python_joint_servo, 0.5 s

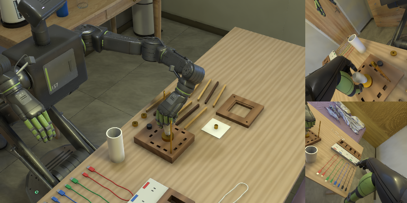R joints 7 115 30 117 -71 78 -142, 368 -326 307, 0 0 -100, 100 0 0, 96, tips 15 -12 123, 21 106 124, 4 106 125, -13 107 122, -28 104 102. L joints 90 17 -74 45 115 -94 -78, 567 85 117, 0 0 -100, 33 94 0, 26, tips 15 -18 124, 15 -75 125, 7 -44 74, -10 -40 66, -21 -39 60. Torso joints 257. Base. Camera 1195 -809 1128, -47 61 -64, 80 59 -3
right.servo_j([0.125, 2.014, 0.523, 2.040, -1.245, 1.366, -2.481])
right.gripper.move(0.096)
right.move_thumb(0.015, -0.012, 0.123)
right.move_index(0.021, 0.106, 0.124)
right.move_middle(0.004, 0.106, 0.125)
right.move_ring(-0.013, 0.107, 0.122)
right.move_little(-0.028, 0.104, 0.102)
left.servo_j([1.566, 0.297, -1.287, 0.788, 2.011, -1.645, -1.354])
left.gripper.move(0.026)
left.move_thumb(0.015, -0.018, 0.124)
left.move_index(0.015, -0.075, 0.125)
left.move_middle(0.007, -0.044, 0.074)
left.move_ring(-0.010, -0.040, 0.066)
left.move_little(-0.021, -0.039, 0.060)
torso.move(0.257)
base.move(0.000, 0.000, 0.000)

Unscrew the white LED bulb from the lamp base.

right.servo_j([0.124, 2.013, 0.522, 2.039, -1.246, 1.366, -2.482])
left.servo_j([1.567, 0.296, -1.288, 0.786, 2.009, -1.645, -1.351])
left.gripper.move(0.014)
left.move_thumb(0.015, -0.027, 0.124)
left.move_index(0.015, -0.066, 0.125)
left.move_middle(0.007, -0.043, 0.074)
left.move_little(-0.021, -0.040, 0.059)
